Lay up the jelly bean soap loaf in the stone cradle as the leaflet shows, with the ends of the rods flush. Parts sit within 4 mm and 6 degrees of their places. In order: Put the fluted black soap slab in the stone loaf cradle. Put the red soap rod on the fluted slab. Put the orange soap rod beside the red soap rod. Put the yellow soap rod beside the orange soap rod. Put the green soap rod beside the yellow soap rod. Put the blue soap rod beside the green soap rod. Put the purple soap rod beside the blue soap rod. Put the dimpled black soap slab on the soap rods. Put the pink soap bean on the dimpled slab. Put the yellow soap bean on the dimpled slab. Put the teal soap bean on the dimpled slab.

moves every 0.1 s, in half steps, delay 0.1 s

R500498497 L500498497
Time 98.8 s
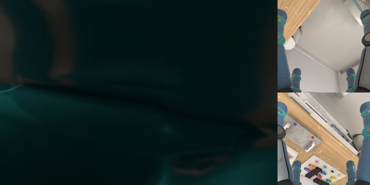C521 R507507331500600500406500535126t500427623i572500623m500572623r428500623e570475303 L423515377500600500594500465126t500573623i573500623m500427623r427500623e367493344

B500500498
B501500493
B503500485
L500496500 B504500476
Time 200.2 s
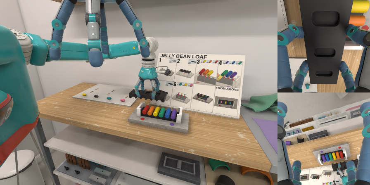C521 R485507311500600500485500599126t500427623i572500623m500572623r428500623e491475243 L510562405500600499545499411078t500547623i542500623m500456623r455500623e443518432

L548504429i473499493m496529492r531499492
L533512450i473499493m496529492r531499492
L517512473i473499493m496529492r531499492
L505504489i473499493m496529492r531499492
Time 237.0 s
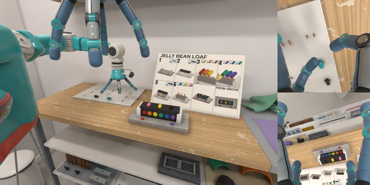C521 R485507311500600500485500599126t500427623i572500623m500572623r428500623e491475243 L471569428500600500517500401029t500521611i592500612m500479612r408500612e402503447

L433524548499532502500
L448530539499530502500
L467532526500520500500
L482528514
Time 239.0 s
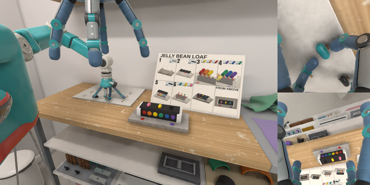C521 R485507311500600500485500599126t500427623i572500623m500572623r428500623e491475243 L454584441500600499493499400029t500521611i592500612m500479612r408500612e391495446

hold
hold
L500498500t500496500m500505500
Lt500495500m500506500
Lt500495500
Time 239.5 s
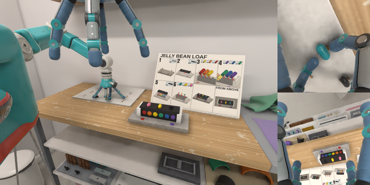C521 R485507311500600500485500599126t500427623i572500623m500572623r428500623e491475243 L454585441500600500493500400025t500519611i592500612m500481612r408500612e391495447

Lt500496500m500506500
Lt500496500m500506500
Lt500496500m500506500
Lt500496500m500506499
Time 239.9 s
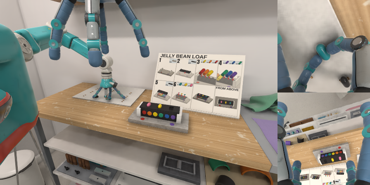C521 R485507311500600500485500599126t500427623i572500623m500572623r428500623e491475243 L454585441500600500493500400013t500514611i592500612m500487612r408500612e391495447

Lt500495500m500501499
Lt500499499m500504497
Lt500497496i501500499m500508494r499500499
Li499500501r501500501
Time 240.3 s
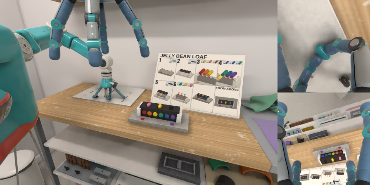C521 R485507311500600500485500599126t500427623i572500623m500572623r428500623e491475243 L454585441500600500493500400011t500512612i592500612m500488612r408500612e391495447

Lt500496497i497500502r503500502
Li497500502m500507496r503500502
Li497500502r503500502
Li495500503r505500503
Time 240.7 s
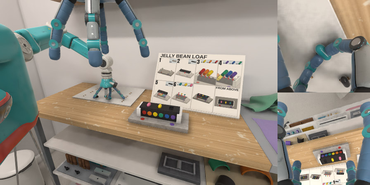C521 R485507311500600500485500599126t500427623i572500623m500572623r428500623e491475243 L454585441500600500493500400010t500512611i589500615m500489611r412500615e391495447

L498494499i495500504r505500503
L497480500
L500464500500498500500i496500502r505500503
L505446496500488500500i501500499
